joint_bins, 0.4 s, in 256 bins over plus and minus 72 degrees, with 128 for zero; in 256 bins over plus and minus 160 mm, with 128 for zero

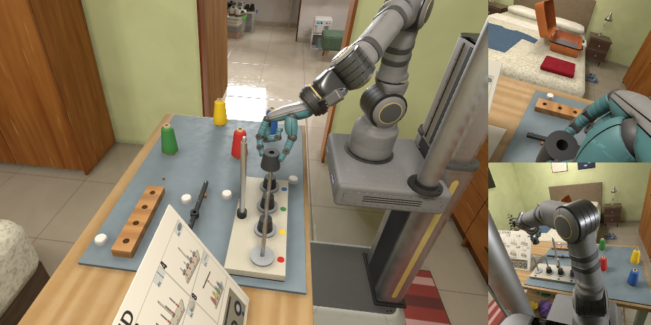R joints -10 0 48 107 -44 46 109, 367 358 299, 14 45 -88, 96 -29 1, 16, tips 13 20 105, 13 59 105, 6 38 52. Torso joints 530. Base. Camera 373 889 662, 7 -80 -59, -99 -11 3

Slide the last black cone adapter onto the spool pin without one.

120 143 125 138 99 127 160 3 128 128 128 128 128 128 128 128 128 128 128 128 128
